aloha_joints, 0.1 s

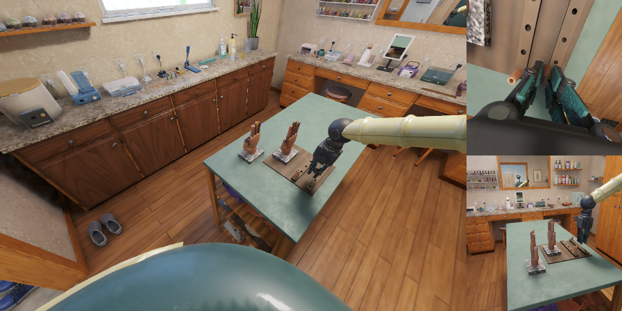R joints 114 14 53 99 -68 -54 -103, 716 81 95, 1 7 -100, -11 -99 -7, 16. Torso joints 655. Base. Camera 112 51 685, 54 45 -72, 64 -77 0
[1.987, 0.236, 0.924, 1.726, -1.180, -0.943, -1.789, 0.15, 0.655, 0.000, 0.000, 0.000]

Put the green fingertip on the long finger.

[2.011, 0.183, 0.989, 1.690, -1.132, -1.005, -1.768, 0.09, 0.656, 0.000, 0.000, 0.000]
